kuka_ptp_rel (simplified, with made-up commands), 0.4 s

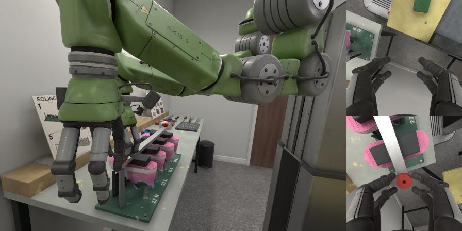R joints -46 44 16 41 44 -126 -73, 488 227 1007, 0 0 -100, -96 29 0, 33, tips 18 -25 146, 18 24 146, -18 25 146, -18 -25 146. L joints 39 -26 97 43 62 -150 -47, 386 447 1075, 0 -1 -100, -35 94 -1, 60, tips 18 38 147, 18 -38 146, -18 -38 146, -18 37 146. Torso joints 825. Base. Camera 224 638 1219, 24 -95 -18, -97 -25 5

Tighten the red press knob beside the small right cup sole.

R: PTP_REL {A1 0.02, A2 0.23, A3 -1.21, A4 -0.28, A5 -1.23, A6 2.02, A7 -1.25}
R: GRIP(33.2)
R: SET_thumb({thumb_x 0.0, thumb_y -5.2, thumb_z 1.7})
R: SET_index({index_x 0.0, index_y 9.0, index_z 2.4})
R: SET_middle({middle_x 0.0, middle_y 7.7, middle_z 2.3})
R: SET_ring({ring_x 0.0, ring_y -7.6, ring_z 1.9})
L: PTP_REL {A1 0.01, A2 -0.05, A3 0.03, A4 0.03, A5 0.01, A6 -0.01, A7 0.00}
L: GRIP(59.9)
